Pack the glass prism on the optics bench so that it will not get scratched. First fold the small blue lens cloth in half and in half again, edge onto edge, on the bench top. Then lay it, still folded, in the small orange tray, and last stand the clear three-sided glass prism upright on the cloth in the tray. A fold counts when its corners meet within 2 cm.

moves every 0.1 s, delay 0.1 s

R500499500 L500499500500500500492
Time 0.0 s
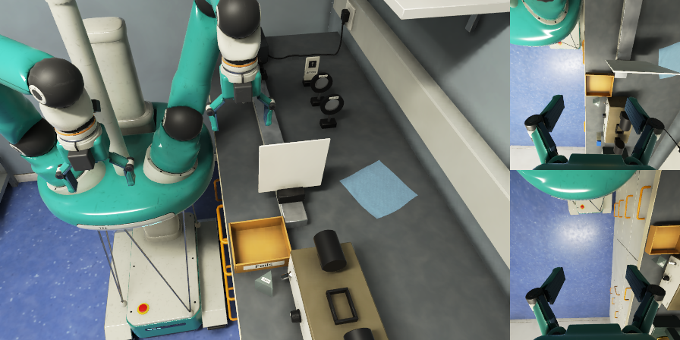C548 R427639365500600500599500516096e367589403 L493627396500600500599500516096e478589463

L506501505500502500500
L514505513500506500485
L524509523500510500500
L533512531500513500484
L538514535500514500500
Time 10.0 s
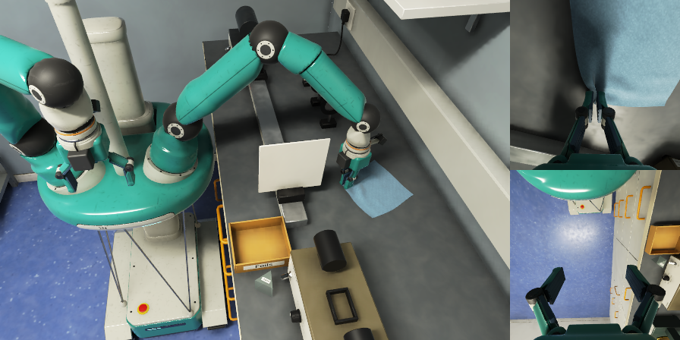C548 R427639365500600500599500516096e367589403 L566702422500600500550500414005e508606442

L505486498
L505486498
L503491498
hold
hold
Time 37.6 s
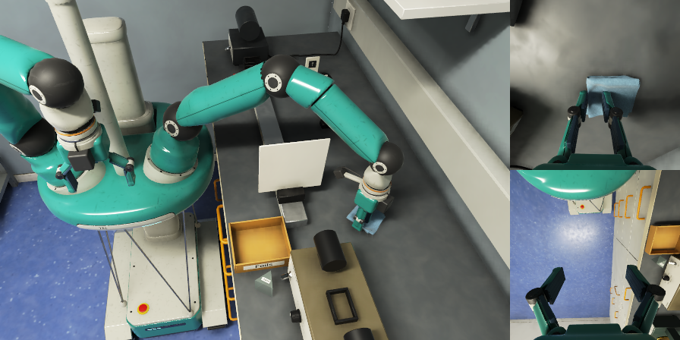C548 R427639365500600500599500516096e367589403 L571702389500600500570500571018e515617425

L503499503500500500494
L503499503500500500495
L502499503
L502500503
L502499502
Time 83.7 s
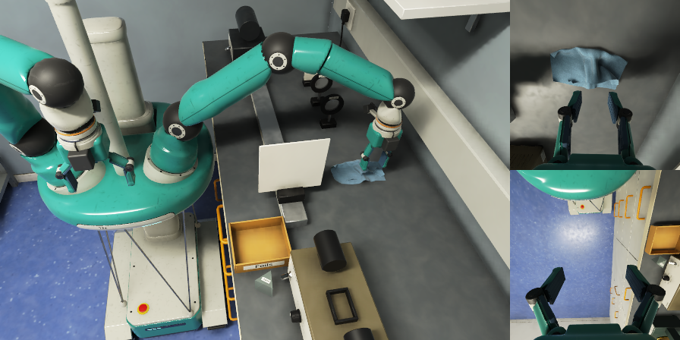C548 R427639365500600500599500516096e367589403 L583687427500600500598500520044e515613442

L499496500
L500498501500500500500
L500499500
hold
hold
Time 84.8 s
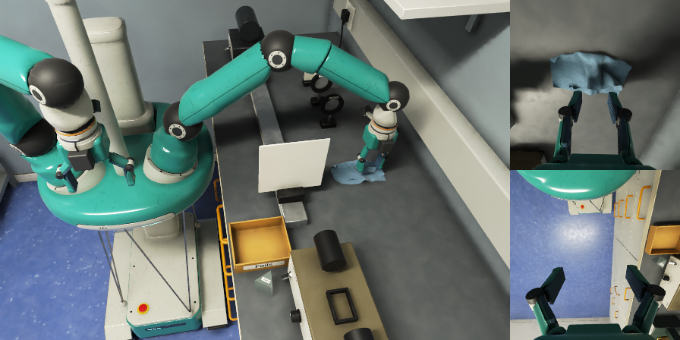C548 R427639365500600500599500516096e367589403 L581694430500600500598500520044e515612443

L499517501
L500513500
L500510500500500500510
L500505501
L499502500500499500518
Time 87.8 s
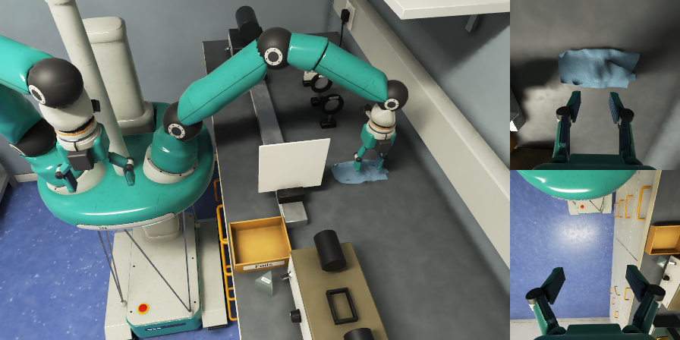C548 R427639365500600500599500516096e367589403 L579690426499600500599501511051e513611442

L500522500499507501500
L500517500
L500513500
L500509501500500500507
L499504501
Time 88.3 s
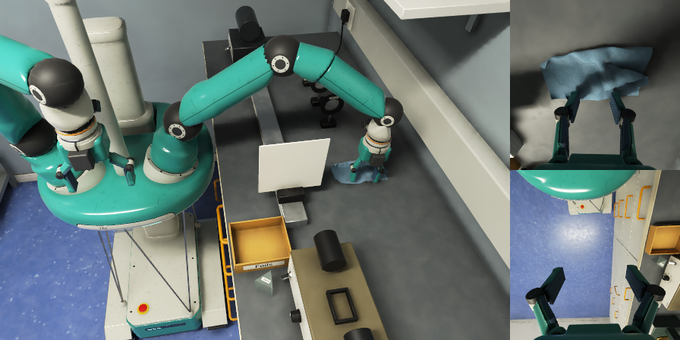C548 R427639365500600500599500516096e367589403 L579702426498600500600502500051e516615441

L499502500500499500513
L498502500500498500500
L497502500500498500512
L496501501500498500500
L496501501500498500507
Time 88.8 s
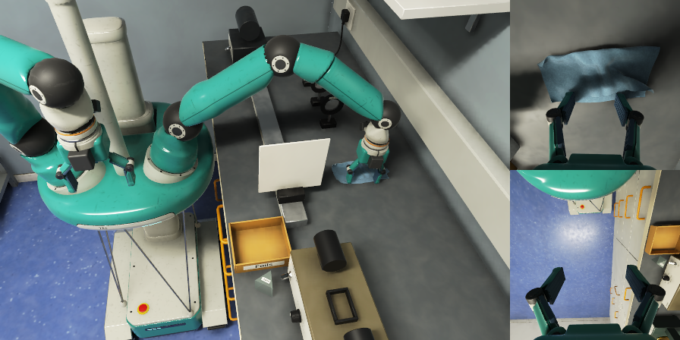C548 R427639365500600500599500516096e367589403 L578703426498600500600502502070e516614442

L497501501500497501500
L497501500
L497501500500498500500
L497499500500498500493
L498491500500497500500
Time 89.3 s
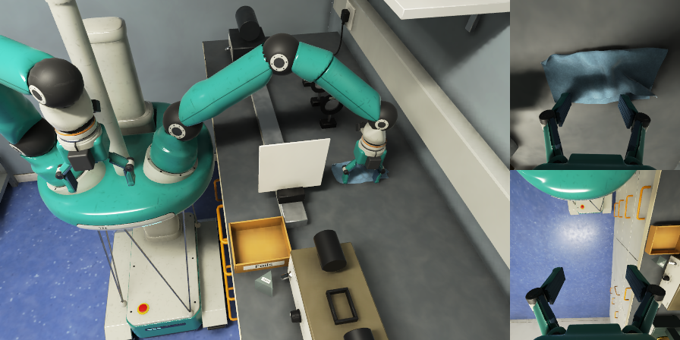C548 R427639365500600500599500516096e367589403 L577704426499600500600501506077e515613442

L500480500500496500490
L502469501500494500490
L503465501500493499477
L504469500500494499500
L505476500500496500500
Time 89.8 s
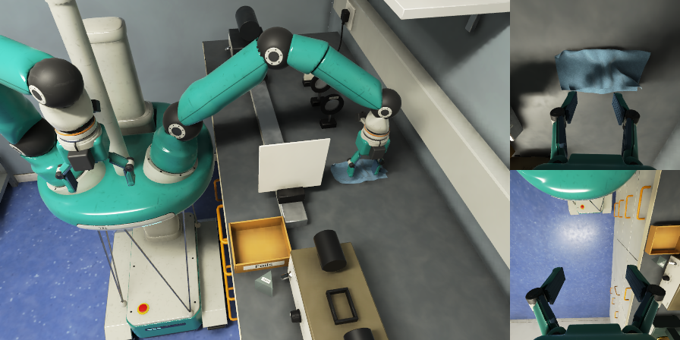C548 R427639365500600500599500516096e367589403 L577693426500600500599500515055e512610442

L504485500500497500500
L502492501
hold
hold
hold
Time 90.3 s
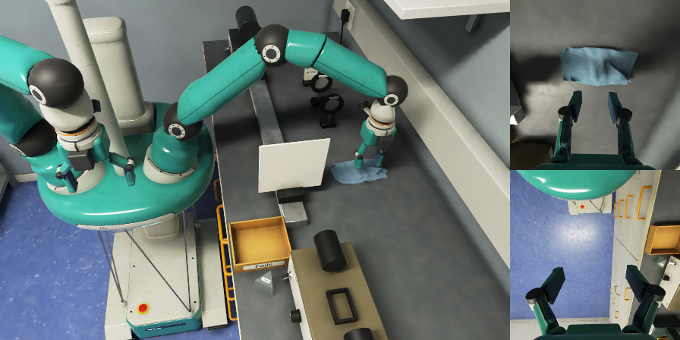C548 R427639365500600500599500516096e367589403 L579686426500600500598500519044e511609442

L500509501500507501500
L500518502500514501503
L501525502500516501500
L500527502500514501500
L500523501500509501500
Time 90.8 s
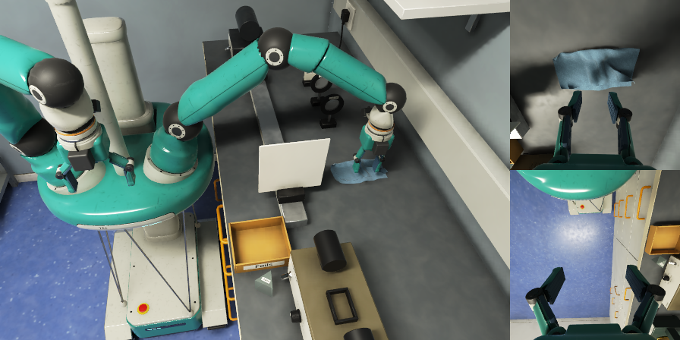C548 R427639365500600500599500516096e367589403 L579694427498600500600502501047e514612442

L500517501
L500513500
L499510500500500499507
L499505500
L499501501500499500510
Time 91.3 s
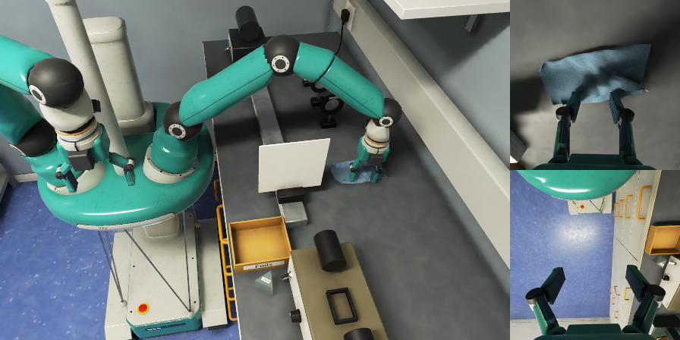C548 R427639365500600500599500516096e367589403 L579703427499600500600501496054e516614442

L497501501500498501500
L496501501500498500511
L495501500500498500500
L495501500500497500510
L495501500
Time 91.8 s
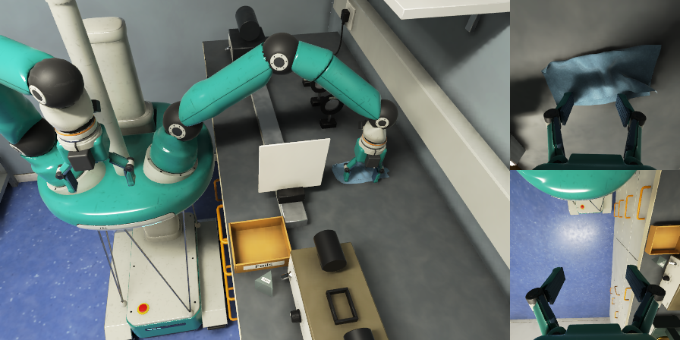C548 R427639365500600500599500516096e367589403 L577703427499600500600501498070e515613442

L496501501500498500500
L496501501500498500500
L497499501500498501493
L498491500500496501500
L500480500500494500490
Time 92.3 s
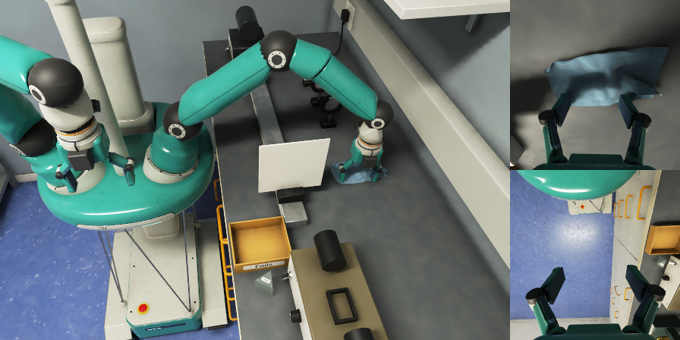C548 R427639365500600500599500516096e367589403 L575704427499600500600501502078e514612442

L503469500500493499490
L504464501500491499475
L506468500500492499500
L506476500500494500500
L505486500500496500500
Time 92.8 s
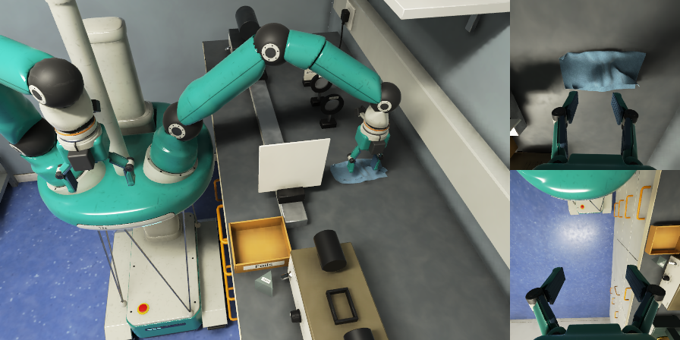C548 R427639365500600500599500516096e367589403 L577690427500600500599500516050e511608443

L502493500
L501497500
hold
hold
hold
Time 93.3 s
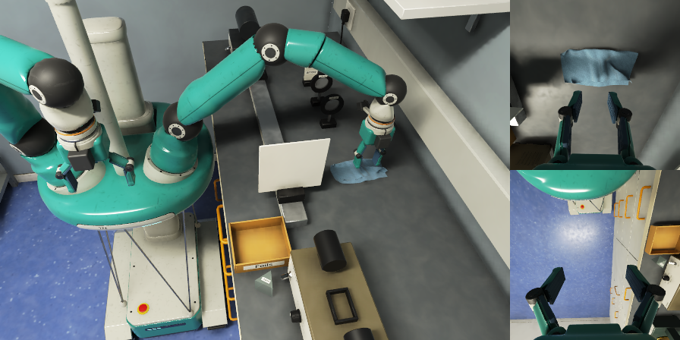C548 R427639365500600500599500516096e367589403 L578686427500600500598500519044e511608443

L498509499500505500508
L497520498500510500513
L497527498500512500500
L497528498500511499500
L498524499500507499500
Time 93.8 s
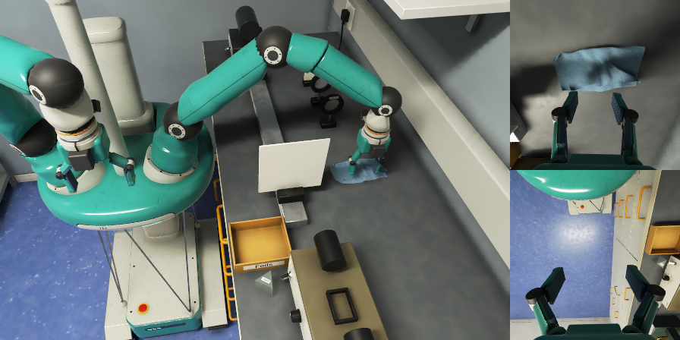C548 R427639365500600500599500516096e367589403 L577695426500600500600500506057e512610442

L499517500
L500512500
L500509500500500500507
L499505500
L499503500500500500513
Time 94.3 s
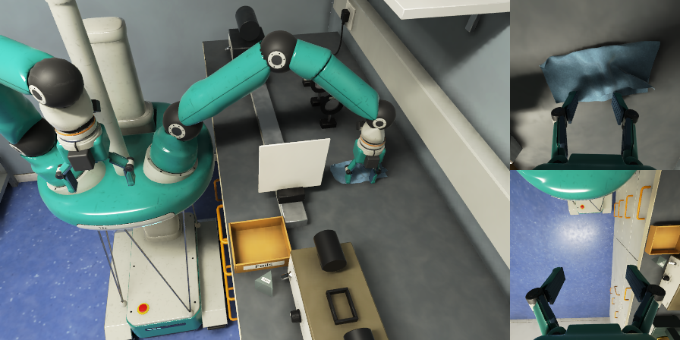C548 R427639365500600500599500516096e367589403 L577703426501600500600499501059e514612442

L497503500
L496501500500500500507
L496502500
L496501500
L496501500
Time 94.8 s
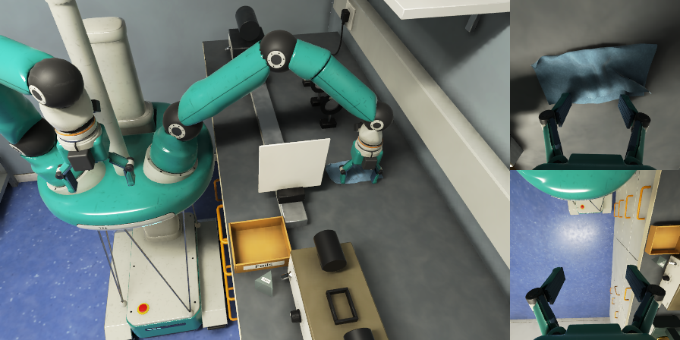C548 R427639365500600500599500516096e367589403 L575704426500600500600500501077e514612442

L497502500
hold
L499501500500500500497
L499501500500500500508
hold
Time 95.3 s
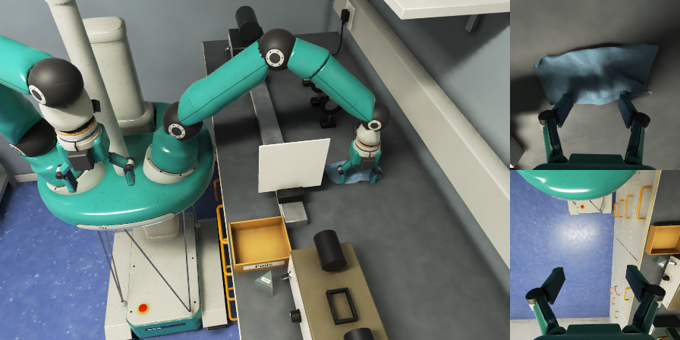C548 R427639365500600500599500516096e367589403 L574704426501600500600499501075e513611442

hold
hold
hold
L500502501500500501500
L500502501500500502504
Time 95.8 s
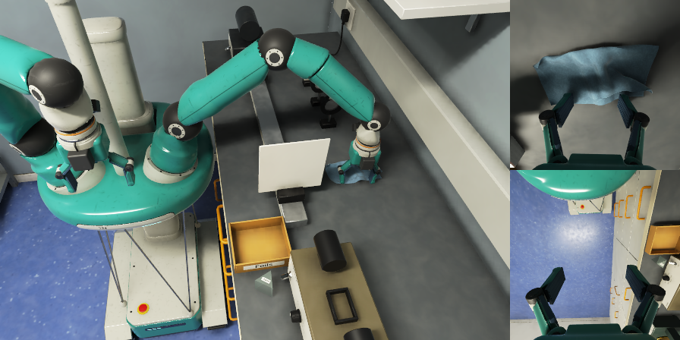C548 R427639365500600500599500516096e367589403 L574704426501600500600499501076e513611442

hold
L499501500500500501504
L498502500
L498502500500500500504
L497502500
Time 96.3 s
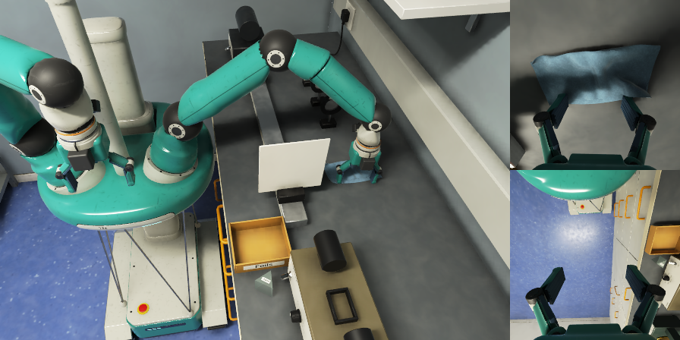C548 R427639365500600500599500516096e367589403 L574705426499600500600501501087e514611442

L497501500500500501504
L497502500
L498501500
L498502500
L498502500
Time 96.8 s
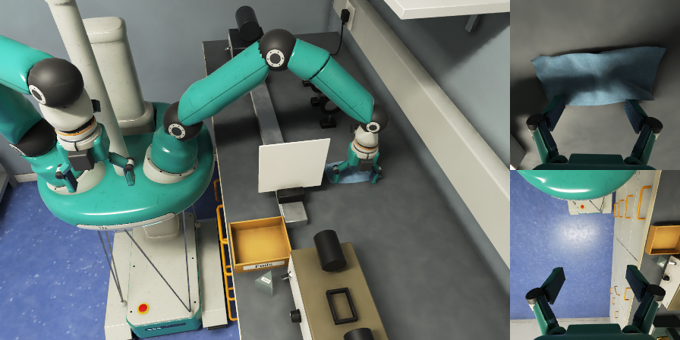C548 R427639365500600500599500516096e367589403 L573706426499600500600501501094e513611442

hold
hold
hold
L499493500500498500495
L499483500500496500490
L500473501499494500490
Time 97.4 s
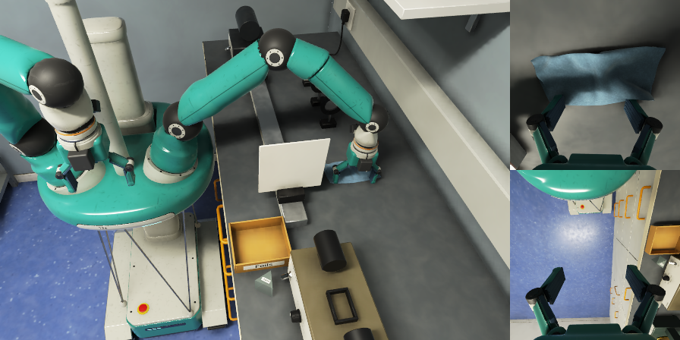C548 R427639365500600500599500516096e367589403 L572704426499600500600501503093e512609442

L501470502499494500460
L503472503500494500500
L504476503500495500460
L504480504500496500471
L503483504500497500500
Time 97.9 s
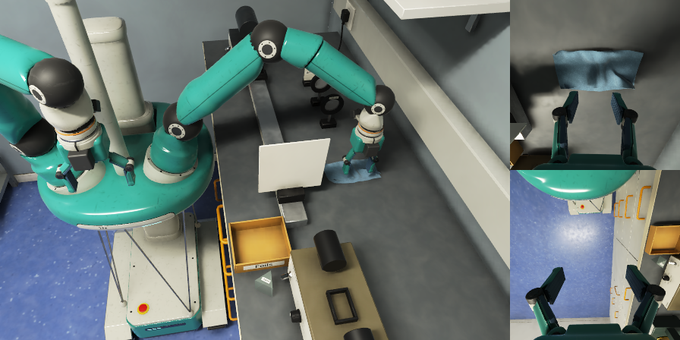C548 R427639365500600500599500516096e367589403 L573692427500600500599500513048e509606443

L502489503500498500500
L501495501
L501498501
hold
hold
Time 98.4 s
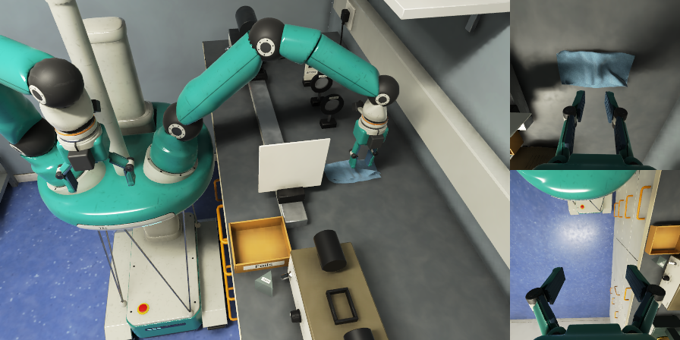C548 R427639365500600500599500516096e367589403 L574687428500600500599500516034e508606444

hold
L499504507500500500493
L498510516500500500485
L497514524
L497516527500500500486
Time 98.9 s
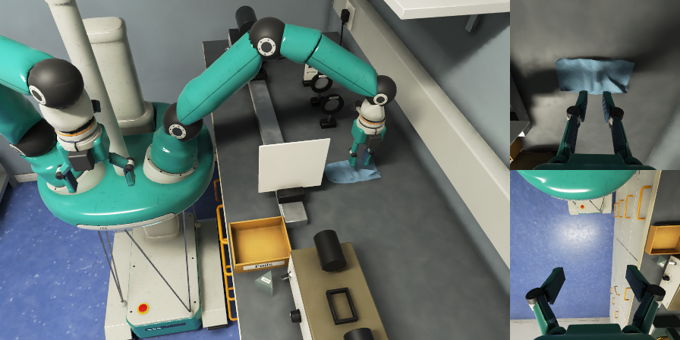C548 R427639365500600500599500516096e367589403 L574690432500600500599500516020e508606445

L497517526
L498518523
L499517514
L499515506
L499511501
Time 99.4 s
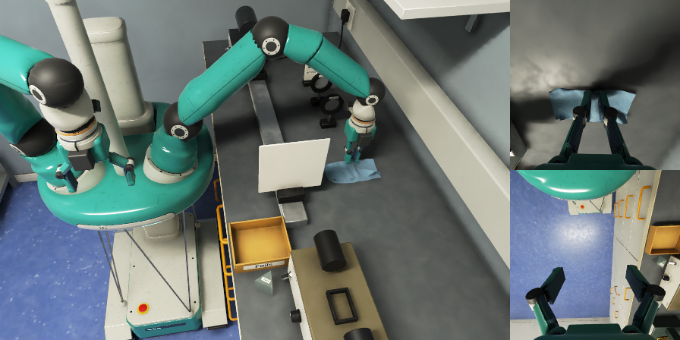C548 R427639365500600500599500516096e367589402 L573700443500600499599500516011e510607449

L500508500
L500504500
L500501500500500500505
L501495498
L501489495500500500512
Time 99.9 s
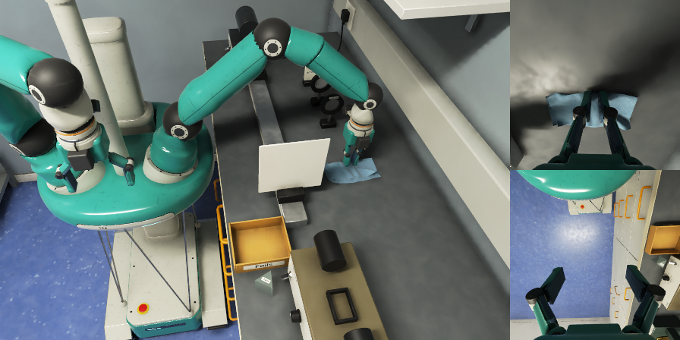C548 R427639365500600500599500516096e367589403 L573702443500600500599500516016e510608448

L502489488
L502494483500500500503
L502502484
L502507488
L501508494
